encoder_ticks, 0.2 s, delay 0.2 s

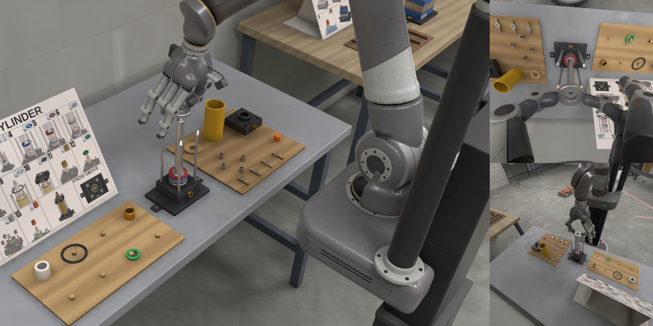R joints 6 18 11 112 -16 46 -96, 589 33 268, 17 3 -98, 0 100 3, 39, tips 0 -33 158, 30 94 176, 0 29 161, -30 95 176. Torso joints 831. Base. Camera -253 967 1101, 44 -65 -62, -78 -62 10
2121,2254,2171,3327,1868,2574,957,39,0,-33,158,30,94,176,0,29,161,-30,95,176,831,0,0,2048

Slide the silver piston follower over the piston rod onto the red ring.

2118,2264,2170,3332,1867,2557,967,24,0,-28,156,30,94,176,0,19,157,-30,95,176,831,0,0,2048
